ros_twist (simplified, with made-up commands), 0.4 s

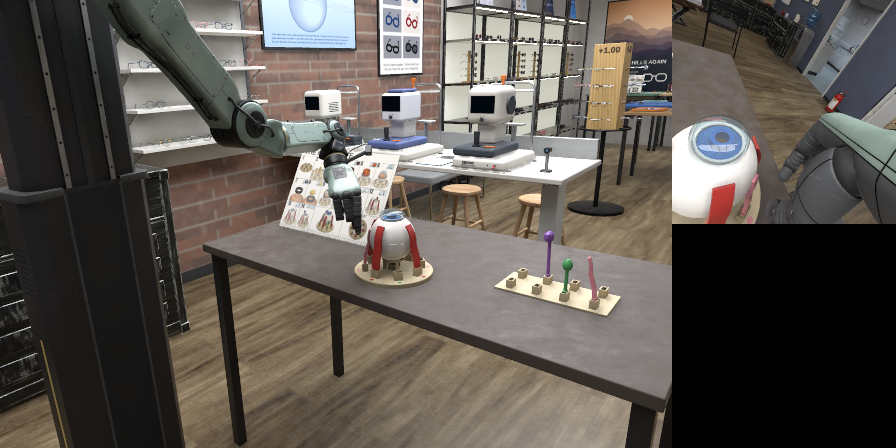R 206 527 937, 14 5 -99, 62 -79 5, 14, tips 20 32 148, 20 78 150, 8 53 83, -13 48 75. Base. Camera 864 -506 1314, -55 78 -29, 83 56 -4

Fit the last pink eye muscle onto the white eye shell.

twist: {linear: {x: 0.044, y: -0.081, z: -0.006}, angular: {x: 0.01, y: 0.01, z: 0.66}}
gripper: {position: 0.011}
thumb: {thumb_x: 0.000, thumb_y: 0.003, thumb_z: 0.000}
index: {index_x: 0.001, index_y: -0.003, index_z: 0.000}
middle: {middle_x: 0.000, middle_y: -0.001, middle_z: 0.005}
ring: {ring_x: 0.000, ring_y: 0.000, ring_z: 0.006}
cmd_vel: {linear: {x: 0.000, y: 0.000}, angular: {z: 0.000}}
